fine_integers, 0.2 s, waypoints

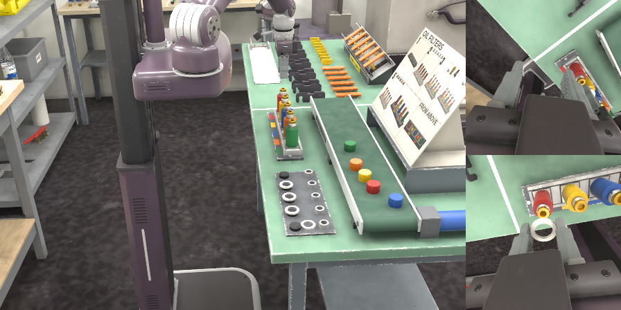R 337 259 1037, 0 -1 -100, -2 -100 1, 35. L 321 410 1111, 1 1 -100, 64 -77 0, 57. Base. Camera 112 -1519 1683, 2 88 -47, 100 -4 -4
33727,25874,103693,31325,-329,-49,3509,32092,40954,111095,-29480,-10675,-150,5664,0,0,0

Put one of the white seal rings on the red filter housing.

33727,25874,98693,31322,-328,-45,0,32080,40950,111095,-29489,-10677,-149,5664,-31,1,1
